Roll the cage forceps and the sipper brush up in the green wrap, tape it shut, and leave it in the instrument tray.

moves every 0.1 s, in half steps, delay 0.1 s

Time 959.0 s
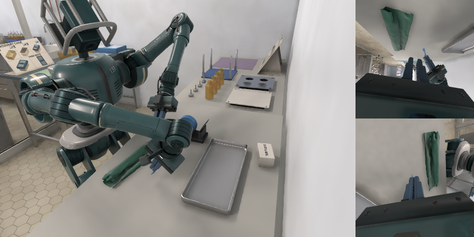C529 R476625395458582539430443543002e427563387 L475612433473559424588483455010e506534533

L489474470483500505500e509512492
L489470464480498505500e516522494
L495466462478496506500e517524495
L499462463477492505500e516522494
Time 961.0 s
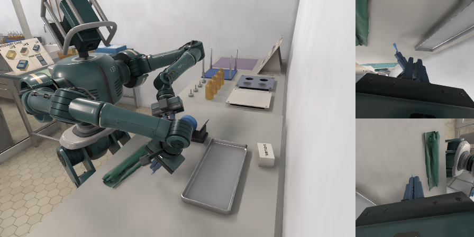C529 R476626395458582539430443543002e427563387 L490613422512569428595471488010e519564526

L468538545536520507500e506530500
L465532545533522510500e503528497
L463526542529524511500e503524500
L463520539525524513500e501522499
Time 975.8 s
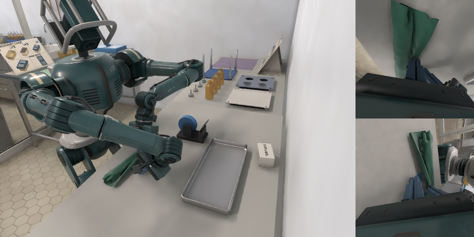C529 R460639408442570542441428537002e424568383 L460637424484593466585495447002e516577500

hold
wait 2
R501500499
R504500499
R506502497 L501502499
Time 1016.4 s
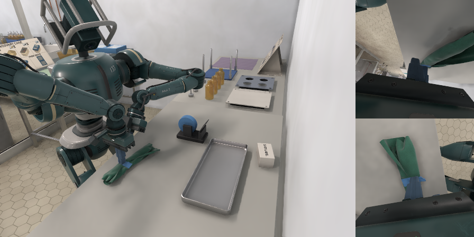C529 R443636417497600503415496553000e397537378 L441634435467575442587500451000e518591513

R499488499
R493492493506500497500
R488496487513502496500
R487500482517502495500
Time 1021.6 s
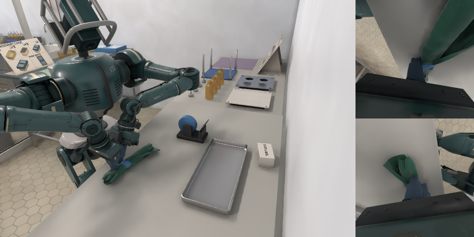C529 R438637410512597522417498555000e371554364 L439640420474589462582500442000e511583489

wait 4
L501502499
L503502497
hold
L504500496
hold
L506500497
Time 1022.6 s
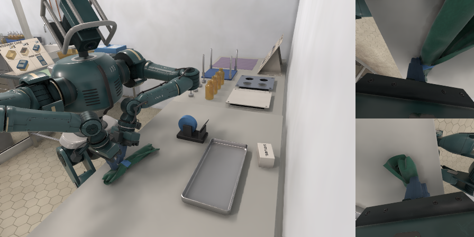C529 R438637410512597522417498555000e371554364 L439640420473589462582500442000e511583489

hold
L503500497
hold
hold
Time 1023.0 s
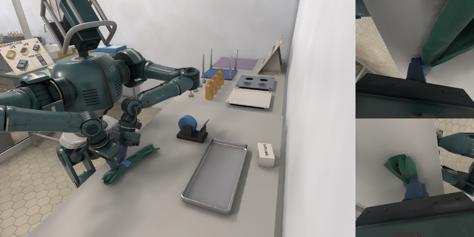C529 R438637410512597522417498555000e371554364 L440640420473589462582500442000e511583489

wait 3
L499500501
L496500501
L493500504
L491500505
L491500505
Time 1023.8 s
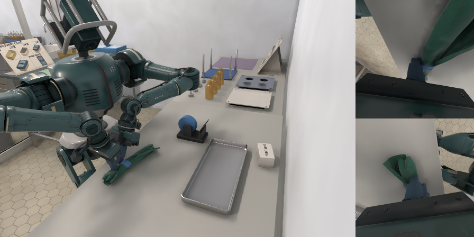C529 R438637410512597522417498555000e371554364 L439639420474589462582500443000e511583489

L493500504
L493498504
L491498505
L491496505
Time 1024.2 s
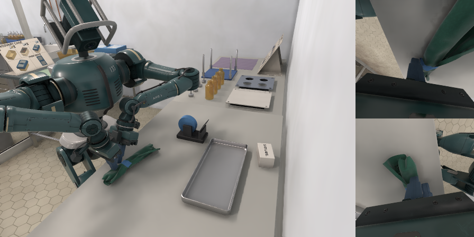C529 R438637410512597522417498555000e371554364 L438639421474589462582500442000e510583488

L493496504
L494494503
L493496504
L493496504
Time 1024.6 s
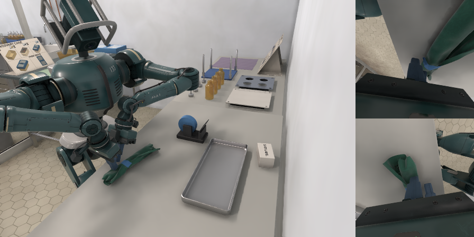C529 R438637410512597522417498555000e371554364 L436638422474589462582500442000e510582488

L493498504
hold
hold
hold
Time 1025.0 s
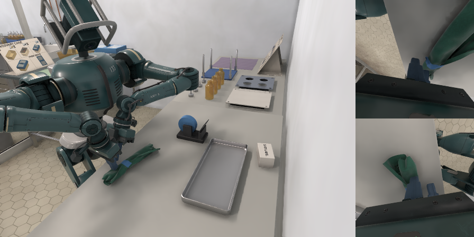C529 R438637410512597522417498555000e371554364 L435638423474589462582500442000e510582487

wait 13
R499498501 L503492503
R499490501 L507486507501502499500
R500484500 L509482510503502497500
R500482497 L509484513
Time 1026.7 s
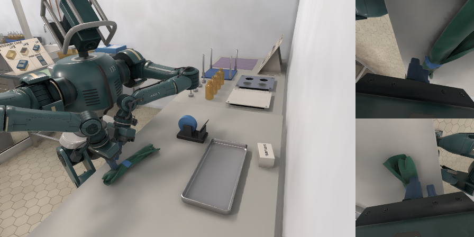C529 R438635410512597522417498555000e370554365 L436636424474589463581500442000e510581489

R499482496 L508484512501500499500
R499484496500500500510 L509484513503500497511
R496486493 L520484517506500497500
R495488486500500500514 L530488521507500496520
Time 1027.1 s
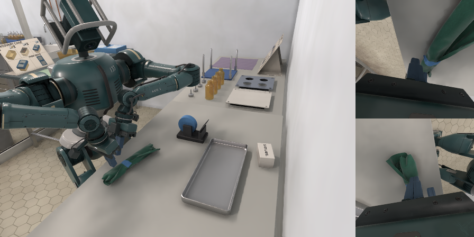C529 R438632410512597522417498555008e368553365 L438633426475590465581499442004e512578491

R495490483 L534490523509500495500
R495492483500500500508 L531490523509502492513
R494492481 L533488524509502492500
R497490481500500500509 L534490526509502495511
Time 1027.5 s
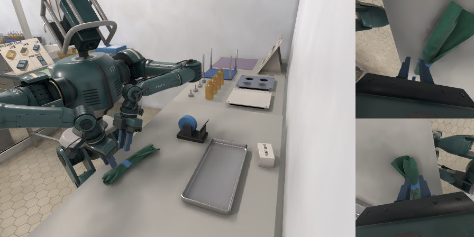C529 R436630406512597522417498555026e364554365 L445630431479593470581499441030e514575496

R495490483 L536490524509500495500e510482526
R494492484499500501507 L534490523509502495509e507480523
R494496484 L533494519507502493500
R495498486499502501506 L533498519506502495508
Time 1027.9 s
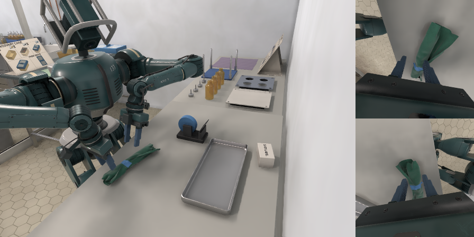C529 R435628402512597521417498555042e361554365 L452628436482595476580500440048e516571501

R496498487498502504500 L533498516506500495500
R498500489498502504507e499508499 L532500517507500496509
R498500489 L533502516507502496500
R496500487499500501507 L533502516504502496508
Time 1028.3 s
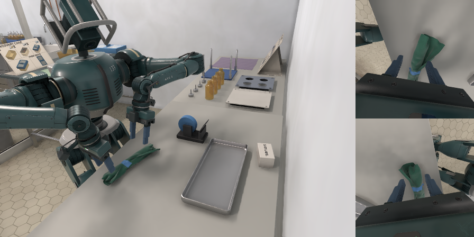C529 R435628400510597520417497556055e360556365 L459628440485597480580500440065e517571506

R496498487497500503500 L533500516504502496500
R495500486498502504506 L533500519506502495508
R495500486498502504500 L535500517506500495500
R496500487500502503507 L533498516504500496509
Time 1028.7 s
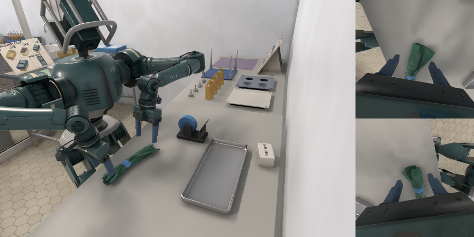C529 R434627397508598519418496557068e360556365 L466628443488598484579500439081e519570511

R498500489499502501500 L532498514504502496500
R496500487497502503500 L531498513506502495500
L519500509
hold
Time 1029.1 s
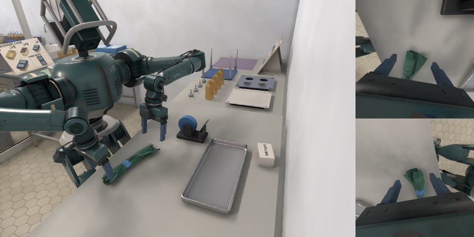C529 R433627394507598518419495558075e359556365 L472628446491599488578499438090e519570515

hold
hold
R500508500494498503500 L499508496506500497500e497492484
R503514500487498504500 L499514493510502493500
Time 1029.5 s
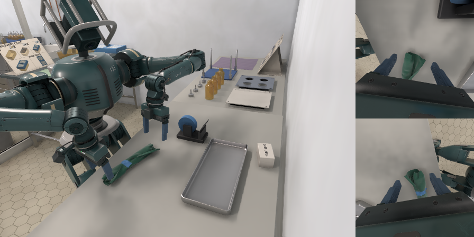C529 R433628394506598516418495558075e360555365 L472628446492599489578500438090e519569514

R503518500484500506500e529500496 L499518490510502491500
R506518500484500506500e531504496 L498518491510504491500
R504520502484500506500e534498496 L498520491510504491500
R506518500486500505500 L496518493509502492500
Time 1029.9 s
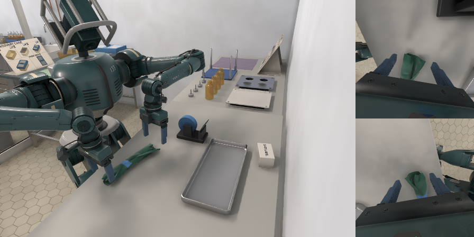C529 R434631394502600507418498558075e367555364 L472632445497600496577500436090e517569506

R503518500490500504500 L497518494506500495500
R500520500496500501500 L499522499
R500520500 L500520500
R500520500 L499520501
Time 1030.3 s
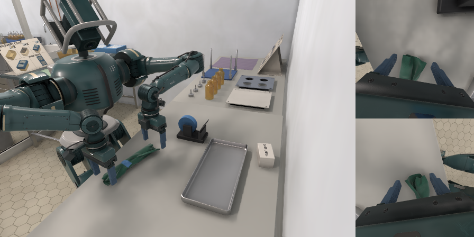C529 R434635394500600501418500558075e370555364 L472636444500600500577500436090e516570502

R499520499 L500520500
R499518499 L501520501
R500514500 L501514499
R500510500e500512497 L500508500
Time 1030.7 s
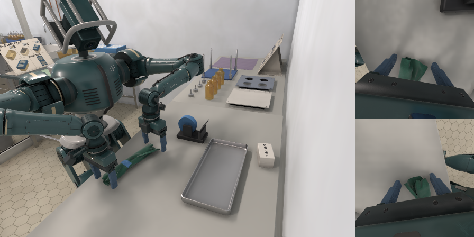C529 R434639394500600501418500558075e371557364 L472640444500600500577500436090e516572502

R500508500e499518496 L500506500
R500506500e499518496 L500506500
hold
R500502500
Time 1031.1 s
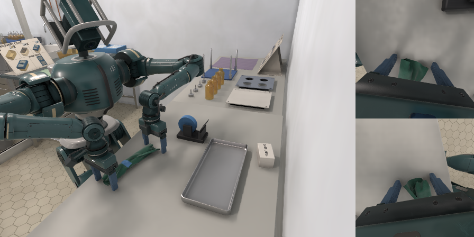C529 R434641394500600501418500558075e371560363 L472641444500600500577500436090e516573502

hold
hold
R500500500500500500497 L499500501500500500497
R499500501500500500509 L499500501500500500509
L496500501500500500497
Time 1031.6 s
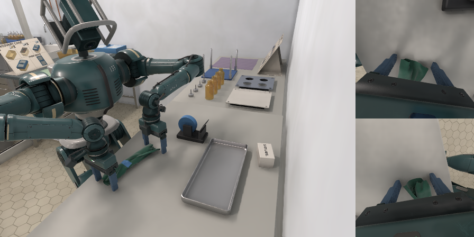C529 R434641394500600501418500558072e371560363 L472641444500600500577500436087e516573502

R499500501500500500497
L496500501
R499500501 L497500503500500500497
R499500501500500500497 L496502501
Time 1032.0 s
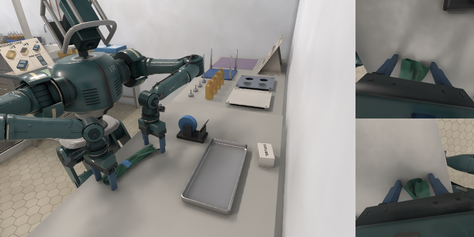C529 R434641394500600501418500558070e371560363 L471641444500600500577500436081e516573502

L496502501500500500497
R499500501500500500497 L496500501
L494500503500500500497
R500498500500500500497 L494500503
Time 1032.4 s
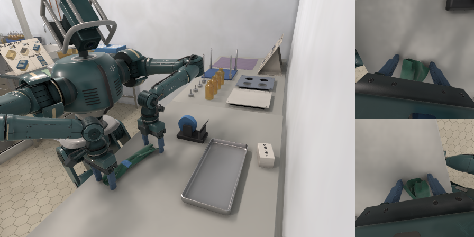C529 R433641395500600501418500558064e371560363 L470641445500600500577500436075e516573501

R500498500 L496500501500500500497
R500500500500500500497 L499500501
L499500501500502500497
R500500500500500500497
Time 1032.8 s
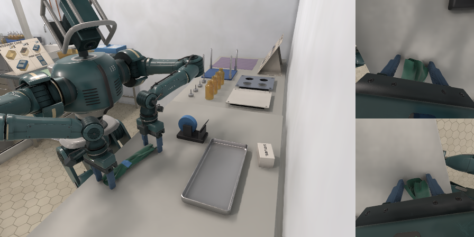C529 R433641395500600501418500558058e371560363 L469641445500600500577500436069e516573501

R500500500 L500500500500500500497
R500500500500500500497
L500500500500500500497
R499500501500500500497
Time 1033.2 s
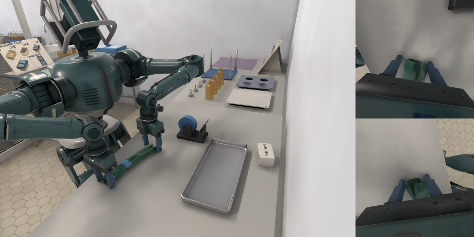C529 R434641395500600501418500558052e371560363 L469641445500600500577500436063e516573501

L500500500500500500497
R500500500500500500497
L500500500500500500497
R500500500500500500497
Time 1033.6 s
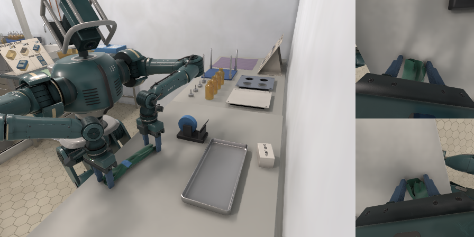C529 R433641395500600501418500558046e370560363 L469641445500600500576500436057e516573501

L500500500500500500497
R500500500500500500497
L500500500500500500497
hold
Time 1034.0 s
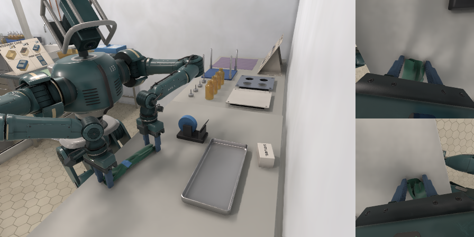C529 R433641395500600501418500558040e370560363 L469641445500600500576500436051e516573501

L500500500500500500497
hold
L500500500500500500497
hold
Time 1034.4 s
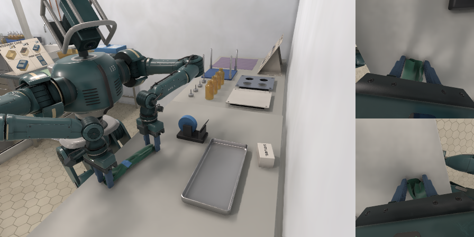C529 R433641395500600501418500558040e370560363 L469641445500600500576500436045e516573501

L500500500500500500497
hold
L500500500500500500497
hold
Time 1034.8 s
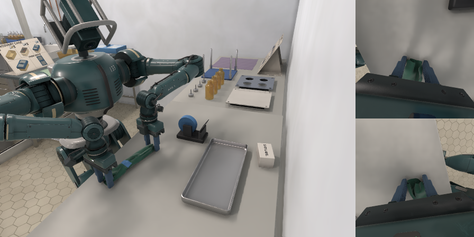C529 R433641395500600501418500558040e370560363 L469641445500600500576500436039e516573501

hold
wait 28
R500500500500500500497 L500500500500500500497
R500500500500500500509 L499500501500500500509
L499502501500500500497
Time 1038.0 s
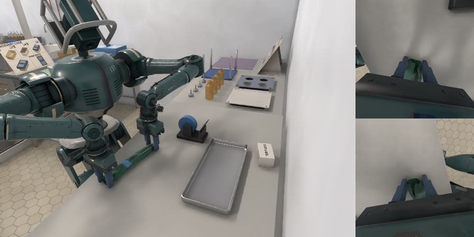C529 R433641395500600501418500558039e370560363 L469641445500600500576500436037e516573501

R500500500500500500497
hold
R500500500500500500497
hold
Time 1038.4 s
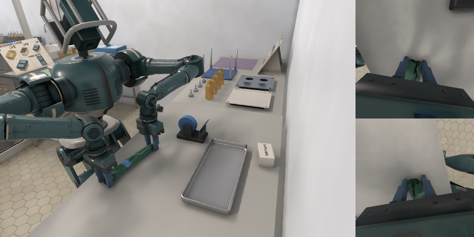C529 R433641395500600501418500558033e370560363 L469641445500600500576500436034e516573501

hold
R500500500500500500497 L500500500500500500497
L500498500500500500496
R500500500500500500497 L500498500500500500509
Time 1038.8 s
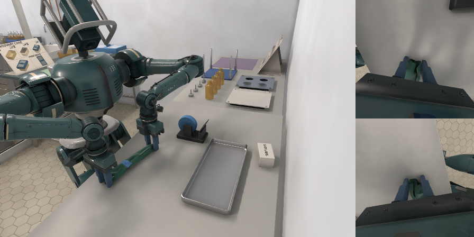C529 R433641395500600501418500558027e370560363 L469641445500600500576500436030e516573501

L500500500500500500497
hold
hold
R500500500500500500497 L500500500500500500497
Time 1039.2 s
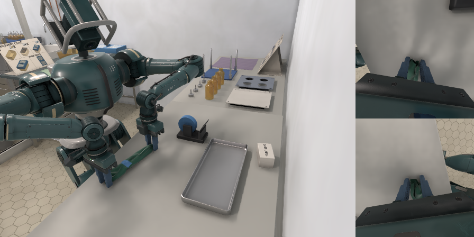C529 R433641395500600501418500558027e370560363 L469641445500600500576500436027e516573501

R499500501500500500509
R499500501500500500497 L500500500500500500497
hold
hold
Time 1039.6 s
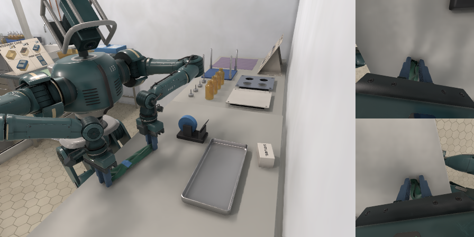C529 R433641395500600501418500558021e370560363 L469641445500600500576500436021e516573501

hold
R500500500500500500497 L499500501500500500497
L499500501500500500509
R500500500500500500497 L500500500500500500497
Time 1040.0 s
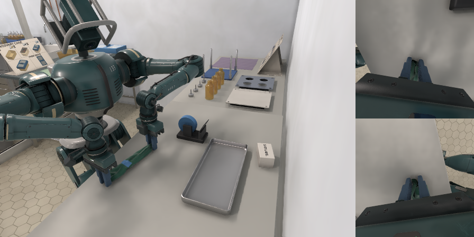C529 R433641395500600501418500558018e370560363 L469641445500600500576500436018e516573501

L500500500
hold
hold
R500500500500500500497 L500500500500500500497
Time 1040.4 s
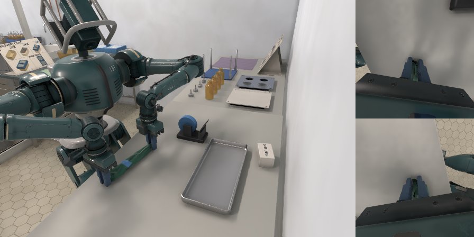C529 R433641395500600501418500558015e370560363 L469641445500600500576500436015e516573501

R500500500500500500496
L499500501500500500497
hold
L500500500500500500503
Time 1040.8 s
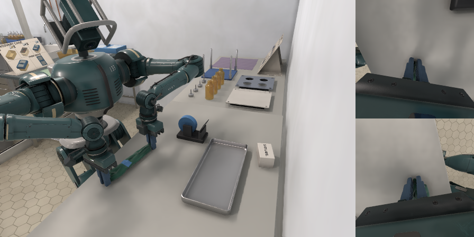C529 R433641395500600501418500558011e370560363 L468641445500600500576500436008e516573501

R499500501500500500497 L500500500500500500497
R499500501500500500509 L500500500500500500497
R500502500
hold
